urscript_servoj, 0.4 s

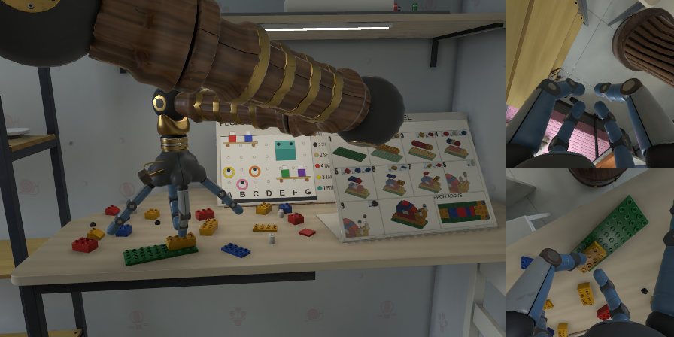R joints 55 74 -98 127 73 -93 40, 522 -183 58, 0 0 -100, 84 54 0, 25, tips 0 -21 178, 146 0 158, 0 23 179, -146 0 158. L joints 96 91 -70 140 -74 102 -44, 386 428 295, 0 0 -100, 0 -100 0, 30, tips 0 25 178, 25 0 178, 0 -25 178, -25 0 178. Torso joints 380. Camera -227 -487 374, 96 17 -23, 17 -99 -2
servoj([0.9590, 1.2909, -1.7075, 2.2191, 1.2682, -1.6285, 0.7023]) # right
rq_move(223) # right
set_thumb([0.000, -0.021, 0.178]) # right
set_index([0.146, 0.000, 0.158]) # right
set_middle([0.000, 0.023, 0.179]) # right
set_ring([-0.146, 0.000, 0.158]) # right
servoj([1.6670, 1.5958, -1.2166, 2.4415, -1.2852, 1.7761, -0.7671]) # left
rq_move(216) # left
set_thumb([0.000, 0.025, 0.178]) # left
set_index([0.025, 0.000, 0.178]) # left
set_middle([0.000, -0.025, 0.178]) # left
set_ring([-0.025, 0.000, 0.178]) # left
set_torso([0.380])

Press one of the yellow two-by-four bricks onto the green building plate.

servoj([0.9589, 1.2875, -1.7129, 2.2163, 1.2621, -1.6257, 0.7005]) # right
rq_move(240) # right
set_thumb([0.000, -0.015, 0.179]) # right
set_index([0.147, 0.000, 0.158]) # right
set_middle([0.000, 0.015, 0.179]) # right
set_ring([-0.147, 0.000, 0.158]) # right
set_ring([-0.025, 0.000, 0.179]) # left
